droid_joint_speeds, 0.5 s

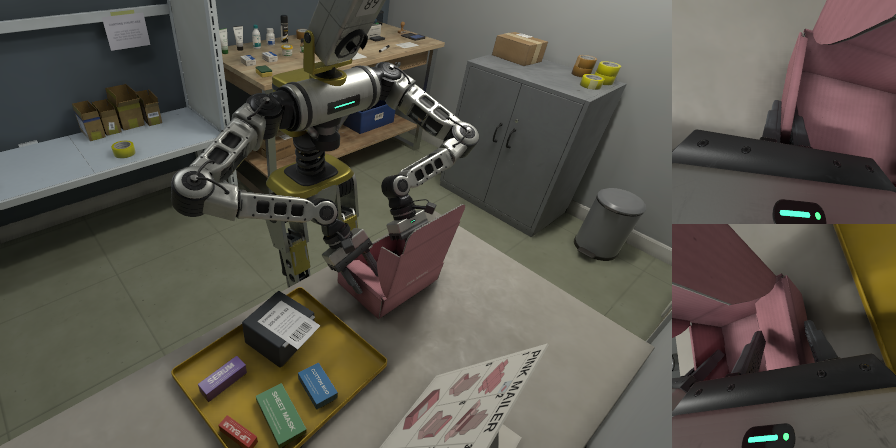R joints 68 66 -93 125 -143 50 -96, 445 -198 930, 58 24 -78, -2 -95 -31, 56. L joints 68 18 -99 107 -151 83 -83, 443 6 889, 58 -2 -81, -1 -100 2, 9. Torso joints 466. Base. Camera 927 -754 1684, -58 53 -62, 65 76 4

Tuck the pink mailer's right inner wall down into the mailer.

[0.00, -0.22, -0.07, -0.03, -0.18, 0.43, -0.01, 0.69, 0.00, 0.00, 0.00, 0.00, 0.00, 0.00, 0.00, 0.93, 0.000, 0.000, 0.000, 0.000]
